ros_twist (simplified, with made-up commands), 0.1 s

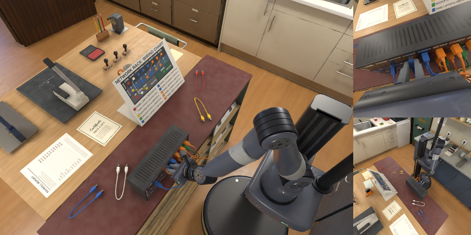R 276 -424 998, 1 -72 -70, -100 -1 0, 15. Base. Camera 619 -158 2005, -47 -33 -82, -58 82 0

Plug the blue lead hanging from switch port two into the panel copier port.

twist: {linear: {x: -0.001, y: -0.010, z: 0.000}, angular: {x: 0.00, y: 0.00, z: 0.00}}
gripper: {position: 0.000}
cmd_vel: {linear: {x: 0.000, y: 0.000}, angular: {z: 0.00}}
